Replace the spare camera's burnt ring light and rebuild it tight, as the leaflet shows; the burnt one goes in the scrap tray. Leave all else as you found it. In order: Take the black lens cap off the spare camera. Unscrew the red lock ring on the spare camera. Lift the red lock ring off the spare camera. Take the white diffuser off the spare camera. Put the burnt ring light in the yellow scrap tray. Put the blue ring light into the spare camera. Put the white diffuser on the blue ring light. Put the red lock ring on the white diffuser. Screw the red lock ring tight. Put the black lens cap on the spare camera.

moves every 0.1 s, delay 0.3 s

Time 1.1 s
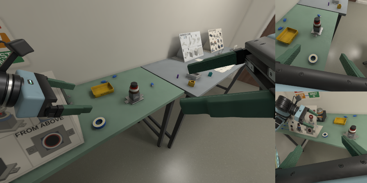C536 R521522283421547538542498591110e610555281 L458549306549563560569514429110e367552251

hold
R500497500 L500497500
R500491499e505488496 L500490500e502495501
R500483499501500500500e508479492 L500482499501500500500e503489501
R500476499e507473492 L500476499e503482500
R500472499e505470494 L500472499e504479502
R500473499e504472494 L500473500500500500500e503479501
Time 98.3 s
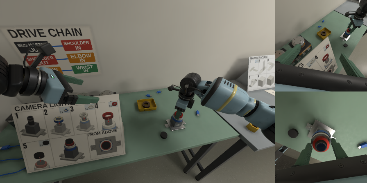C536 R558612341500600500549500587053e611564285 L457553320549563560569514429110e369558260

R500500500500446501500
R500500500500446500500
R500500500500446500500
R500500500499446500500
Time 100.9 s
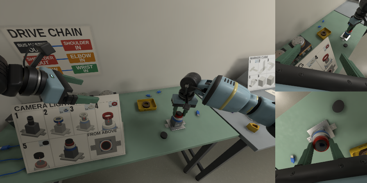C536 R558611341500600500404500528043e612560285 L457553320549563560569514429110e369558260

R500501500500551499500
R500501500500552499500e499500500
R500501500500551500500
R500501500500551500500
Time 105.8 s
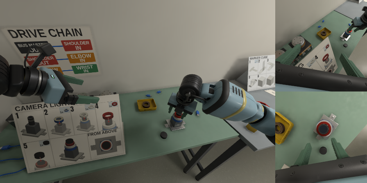C536 R549605334503597526589510455056e614566282 L457553320549563560569514429110e369558260

R486512489508484497500
R487513490508483497500
R489515491507483497500
R490516492507484497500
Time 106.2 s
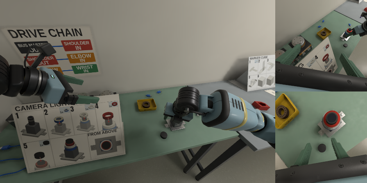C536 R542609329499593537597509479056e615569281 L457553320549563560569514429110e369558260

R491517493508484497500
R492518495508484497500
R494518497507484497500e505504494
R496517498506486497500e505502494
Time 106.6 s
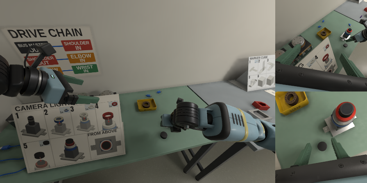C536 R538616325493588546600505504056e616572278 L457553320549563560569514429110e369558260

R498513499505490498500
R499508500503494499500
R500505500501497500500
hold
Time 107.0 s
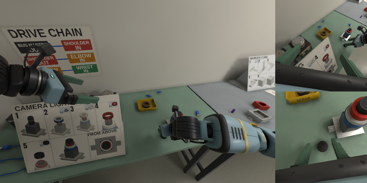C536 R536623324487585552597500523056e618574276 L457553320549563560569514429110e369558260

hold
R500501500
R500507499
R500513499
R499514499
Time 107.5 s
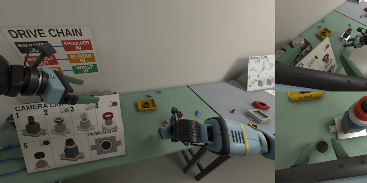C536 R536624324486584553596500527056e619574275 L457553320549563560569514429110e369558260

R500514499
R500513499
R500511499
R500507500
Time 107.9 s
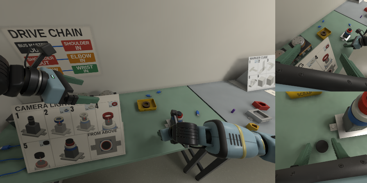C536 R536629324486584553596500527056e618577274 L457553320549563560569514429110e369558260

hold
hold
R500500500500500499469
hold
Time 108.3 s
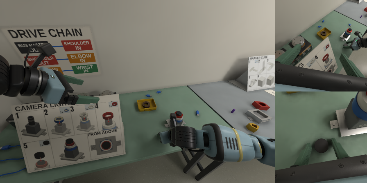C536 R536633324485584553596500527056e618579273 L457553320549563560569514429110e369558260

hold
hold
hold
hold
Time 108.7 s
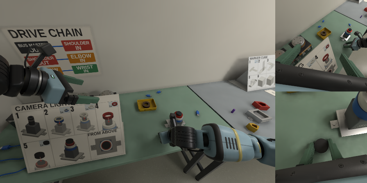C536 R536633324486584553596499527038e618579274 L457553320549563560569514429110e369558260

R500491500
R500481501500501500500
R501468502500503501500e502485506
R503460503500504501500e503481507
R508454506500505500500e504478507
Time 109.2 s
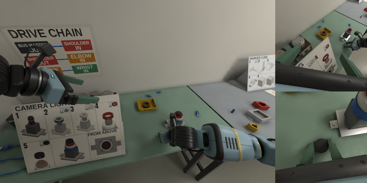C536 R536630324486584553596499527037e618577274 L457553320549563560569514429110e369558260

R512454510500505500500e505477505
R518458516500506500500
R524464521500506500500
R531473526500506500500
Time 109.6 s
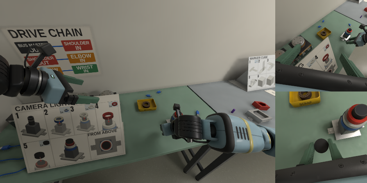C536 R538613326489583554598500521037e620568277 L457553320549563560569514429110e369558260

R534483529500505500500
R531497526500505500500
R524508521500505500500
R513513512501504500500
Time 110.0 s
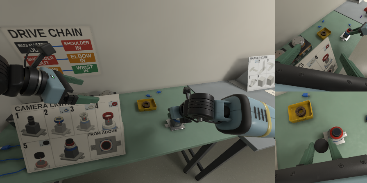C536 R547600334493583555599500513037e623562275 L457553320549563560569514429110e370558260

R505513504
R501508500
hold
hold
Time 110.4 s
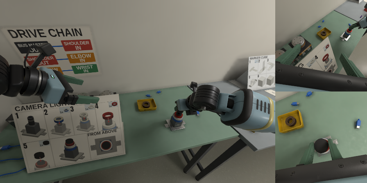C536 R557603343497583555600500506037e626563272 L457553320549563560569514429110e369558260

hold
R500504500499501500500
R500507500
R500508500
R500507500
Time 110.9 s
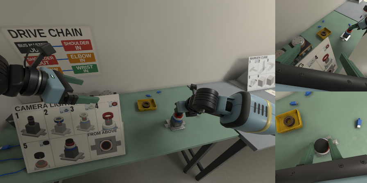C536 R558604343497583555600500506037e625563272 L457553320549563560569514429110e369558260

R500506500
R500506500e500499500
R500507500
R500509500
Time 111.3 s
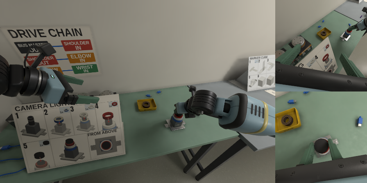C536 R558607343497584555600500505037e625565272 L457553320549563560569514429110e369558260

hold
hold
R500506500
R500503500
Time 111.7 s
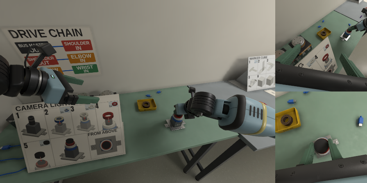C536 R558608343497583556600500505037e626564272 L457553320549563560569514429110e370558261

R500501500
R500498500
hold
hold
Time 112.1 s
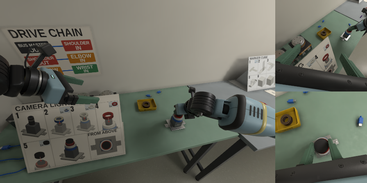C536 R558608343498583555600499505037e625564272 L457553320549563560569514429110e369558260

R500498500500500500515
hold
hold
hold
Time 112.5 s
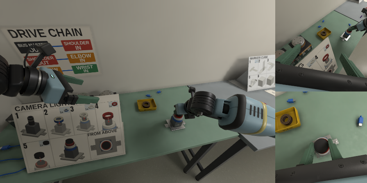C536 R558608343498584555600499505044e625564272 L457553320549563560569514429110e369558260

R500499500
R500492500
R500482500
R503472498502501500500
R509465496503502500500
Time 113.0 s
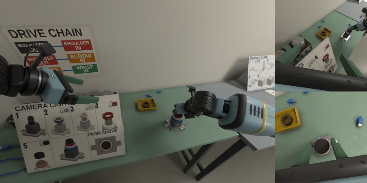C536 R558607343498584555600499505052e625564272 L457553320549563560569514429110e369558260

R519462491504502500500
R527463486505502500500
R534467482505503500500
R537472481505503501500e525482462
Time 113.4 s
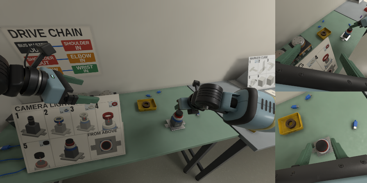C536 R560594342498582557600499504052e629558270 L457553320549563560569514429110e370558260

R536476482505502500500
R534478483504502500500
R525483487502501500500
R517489492502501500500
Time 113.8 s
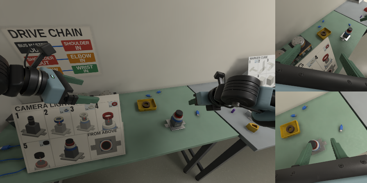C536 R575581334500577564600500500052e639551254 L457553320549563560569514429110e369558260

R508495496
hold
hold
hold
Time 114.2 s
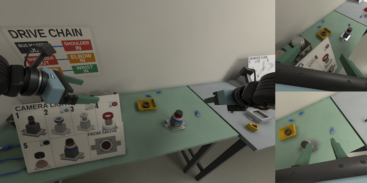C536 R585574329502574567600500498052e643549245 L457553320549563560569514429110e369558260

hold
hold
hold
hold
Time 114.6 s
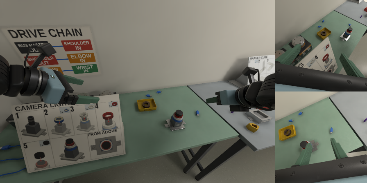C536 R585574329502574567600500498052e643548245 L457553320549563560569514429110e369558260

hold
hold
hold
hold
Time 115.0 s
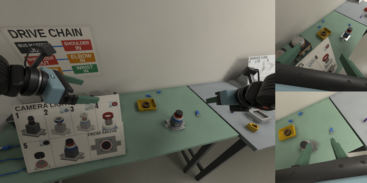C536 R585574329502574567600500498052e643549245 L457553320549563560569514429110e369558260

done
